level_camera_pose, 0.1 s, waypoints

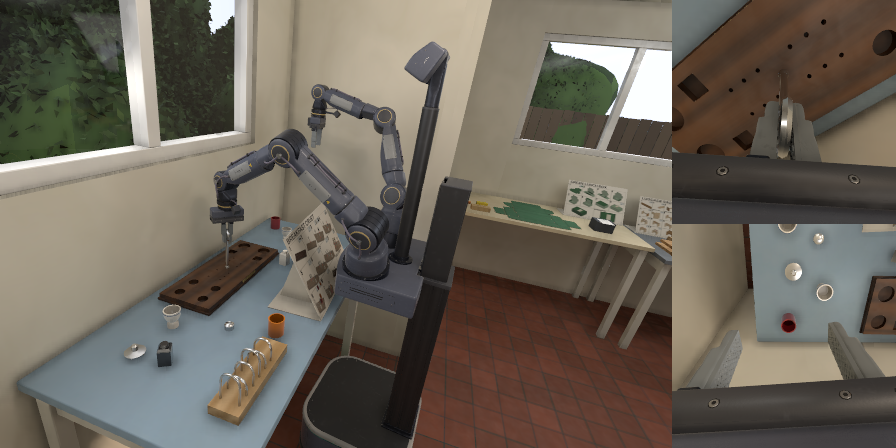R -64 259 1619, 0 100 0, -21 0 -98, 77. L -343 568 1161, -1 100 0, -85 0 -53, 9. Base. Camera 721, 4 37 93, 99 -11 0
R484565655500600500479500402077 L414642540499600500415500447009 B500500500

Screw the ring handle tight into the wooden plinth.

R484565655500600500481500402077 L415642540500600500400500508000 B501500500
